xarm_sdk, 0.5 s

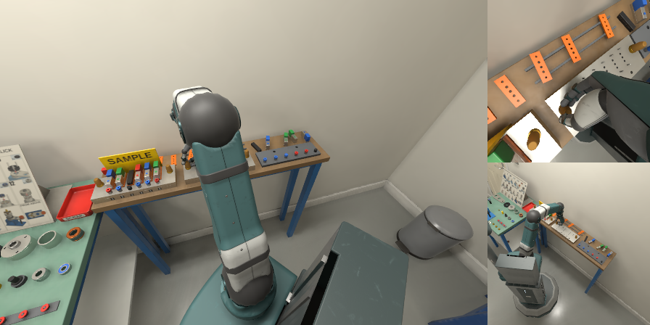R 518 -200 59, 27 54 -80, -33 -73 -60, 17, tips 10 31 124, 22 57 124, 7 70 125. Base. Head -53 44. Camera -9 107 600, 43 -57 -70, -80 -60 0
arm.set_servo_cartesian([518.2, -199.8, 58.6, -143.1, -1.3, -25.3])
arm.set_gripper_position(153)
arm.move_thumb(9.7, 31.4, 123.6)
arm.move_index(22.5, 57.1, 123.6)
arm.move_middle(7.4, 70.2, 124.9)
base.move(0.0, 0.0, 0.0)
head.move(-52.9, 44.0)

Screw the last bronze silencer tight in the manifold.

arm.set_servo_cartesian([511.3, -197.8, 57.4, -143.1, -0.1, -65.1])
arm.set_gripper_position(2)
arm.move_thumb(21.5, 66.9, 106.2)
arm.move_index(20.5, 45.1, 118.6)
arm.move_middle(5.8, 49.8, 116.8)
base.move(-0.2, 0.0, 0.0)
